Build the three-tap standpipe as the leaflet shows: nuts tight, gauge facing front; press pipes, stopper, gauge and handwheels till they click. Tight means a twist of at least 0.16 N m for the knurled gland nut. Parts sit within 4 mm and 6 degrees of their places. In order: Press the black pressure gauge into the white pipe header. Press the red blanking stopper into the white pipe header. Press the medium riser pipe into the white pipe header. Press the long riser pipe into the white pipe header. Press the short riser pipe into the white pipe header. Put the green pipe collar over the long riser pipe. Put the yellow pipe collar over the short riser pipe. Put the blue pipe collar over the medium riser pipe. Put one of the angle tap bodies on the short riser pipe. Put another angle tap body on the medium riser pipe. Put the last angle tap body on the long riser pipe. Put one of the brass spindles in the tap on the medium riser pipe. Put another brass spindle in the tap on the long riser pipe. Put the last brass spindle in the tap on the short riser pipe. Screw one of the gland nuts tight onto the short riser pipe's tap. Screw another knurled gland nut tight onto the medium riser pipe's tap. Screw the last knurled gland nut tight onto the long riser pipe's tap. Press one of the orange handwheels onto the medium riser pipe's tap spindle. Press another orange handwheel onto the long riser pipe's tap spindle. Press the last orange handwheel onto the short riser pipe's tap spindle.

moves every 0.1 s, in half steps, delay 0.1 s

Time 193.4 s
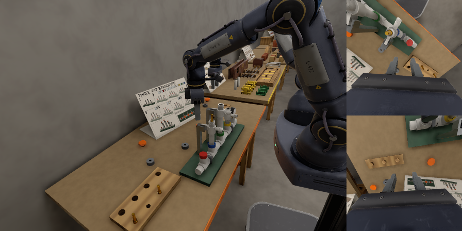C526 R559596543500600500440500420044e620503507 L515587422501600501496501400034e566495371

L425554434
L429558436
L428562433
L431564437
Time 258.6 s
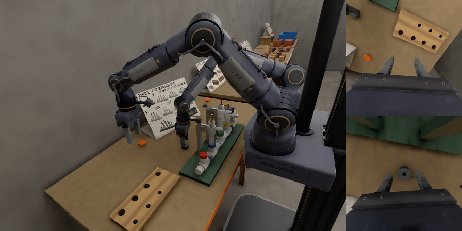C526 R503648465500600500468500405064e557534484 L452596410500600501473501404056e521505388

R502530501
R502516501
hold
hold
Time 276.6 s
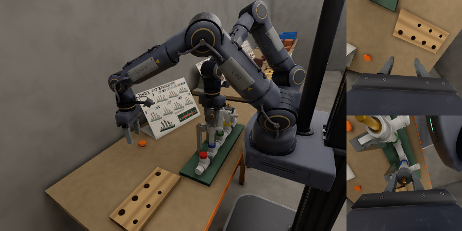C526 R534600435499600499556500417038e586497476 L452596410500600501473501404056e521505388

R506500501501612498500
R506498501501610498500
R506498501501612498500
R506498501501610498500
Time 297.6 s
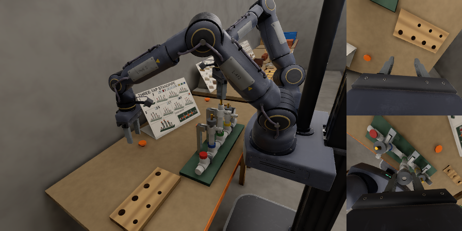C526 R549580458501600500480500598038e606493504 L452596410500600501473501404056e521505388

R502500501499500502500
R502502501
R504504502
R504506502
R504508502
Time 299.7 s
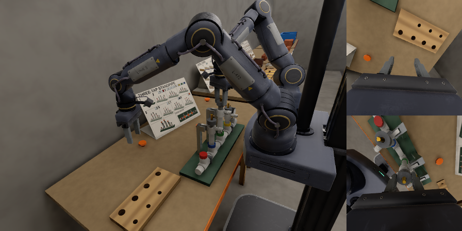C526 R549588458500600500451500587038e601496506 L452596410500600501473501404056e521505388

R503510499
R502510501
R502514501
R502498501
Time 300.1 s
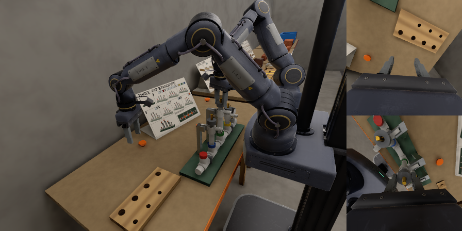C526 R549590458500600500450500587038e600496506 L453596410500600501473501404056e521505388

hold
hold
hold
hold
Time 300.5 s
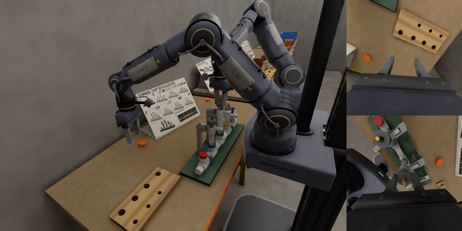C526 R549590458500600500450501587038e600496506 L452596410500600501473501404056e521505388

hold
R504496500500544500500
R504496500500590500500
R504498500500610500500
R504498500500612500500
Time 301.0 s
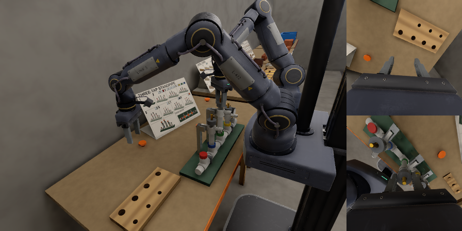C526 R549590458500600499478501598038e602495504 L452596410500600501473501404056e521505388

R504498500500614500500
R504498500500614500500
R504498500498612499500
R504498500498610499500
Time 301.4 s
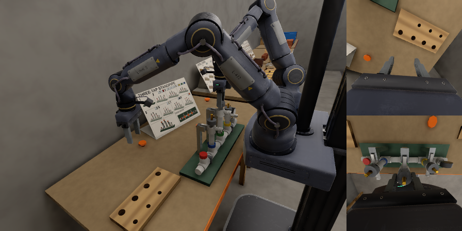C526 R549590458500600500555500583038e604491499 L452596410500600501473501404056e521505388

R504498500498612499500
R504498500500612500500
R504498500500612500500
R504498500500612500500e510490470
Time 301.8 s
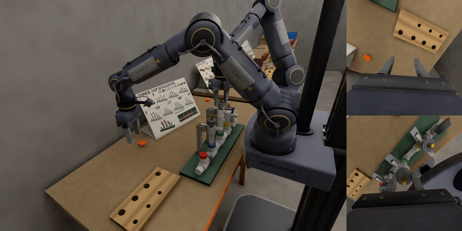C526 R550590458500600500598500519038e606489493 L452596410500600501473501404056e521505388

R504498500497612501500
R504498500497614501500
R503498499498612499500
R503496499498612499500
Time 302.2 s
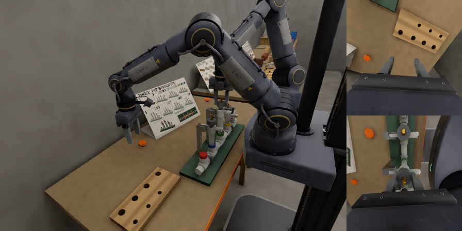C526 R550590458499600500582501442038e609487488 L452596410500600501473501404056e521505388

R503496499500614500500
R504498500500614500500
R503500499498610499500
R503498499498610499500e506496465
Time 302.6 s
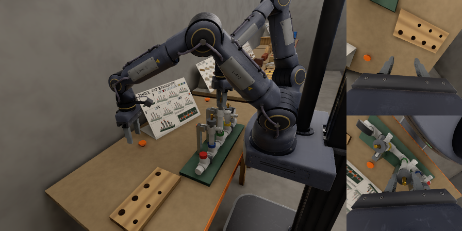C526 R550590458499600500515500401038e610486482 L452596410500600501473501404056e521505388

R503498499500614500500
R503498499500614500500
R504498502500612500500
R504498502500610500500
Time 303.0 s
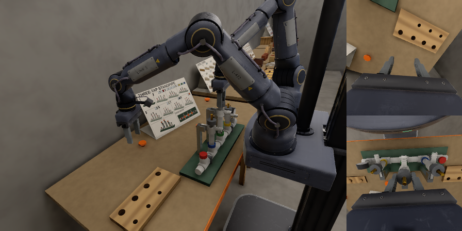C526 R550590458500600500440500420038e612485475 L452596410500600501473501404056e521505388

R504498500500614500500
R503500499500612500500
R502500501500612500500
R504500502500610500500
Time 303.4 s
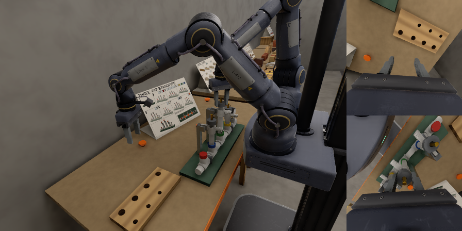C526 R550590458500600500401500488038e613485468 L452596410500600501473501404056e521505388

R504498502500612500500
R502498501500612500500e506508447
R502498501500614500500
R502498501500612500500
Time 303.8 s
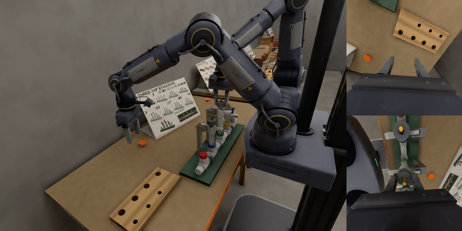C526 R549590458500600500422500562038e614486459 L452596410500600501473501404056e521505388

R504500502500614500500e505516440
R504500502500606500514e503524426
R504498502500568500513
R504498502500526500500
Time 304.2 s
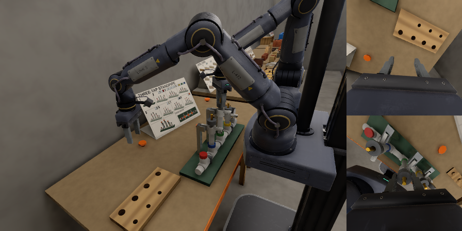C526 R549590458500600500489500599038e615490446 L452596410500600501473501404056e521505388

R504498502
hold
hold
R503500499500492500500e499504493
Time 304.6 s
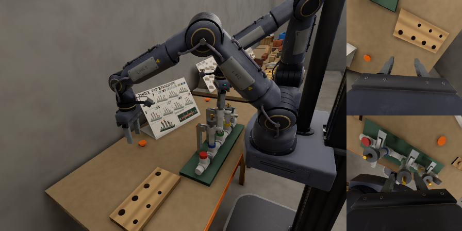C526 R550590458500600500501500600051e615491443 L452596410500600501473501404056e521505388

R504500500500456500500e499502497
R504498500500416500500
R504498500500396500500
R502498501499390502500
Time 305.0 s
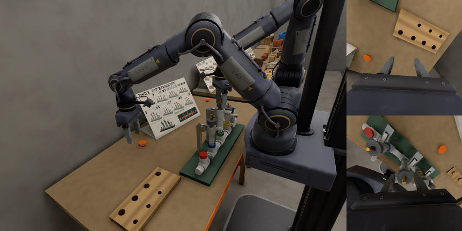C526 R550590458500600500472500596051e615490444 L452596410500600501473501404056e521505388

R502498501499388502500
R504498502502388501500
R503498499502392501500
R503498499500390500500
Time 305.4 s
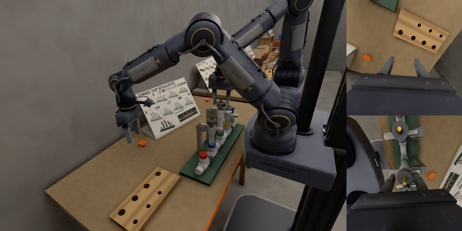C526 R549590458500600500412500548051e615487456 L452596410500600501473501404056e521505388

R502498501500390500500
R504500502500390500500
R504500500500390500500
R504500500500390500500
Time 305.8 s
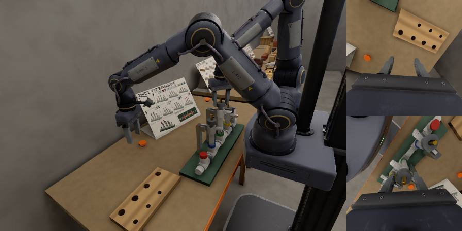C526 R549590458500600500404500471051e613486466 L452596410500600501473501404056e521505388

R502498501500390500500
R502498501500392500500
R502498501500392500500
R504500500500390500500
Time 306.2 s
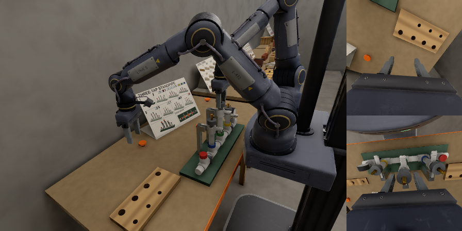C526 R549590458500600500452500412051e612485474 L452596410500600501473501404056e521505388

R504500502500392500500
R504500502499388502500
R502498501499390502500
R502498501502392501500e491504522
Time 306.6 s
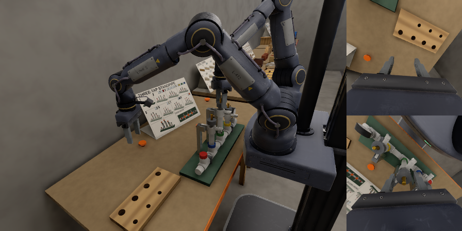C526 R550590458500600500529500404051e610486481 L452596410500600501473501404056e521505388

R502498501502390501500
R503500499500392500500
R502500501500390500500
R502498501500390500500
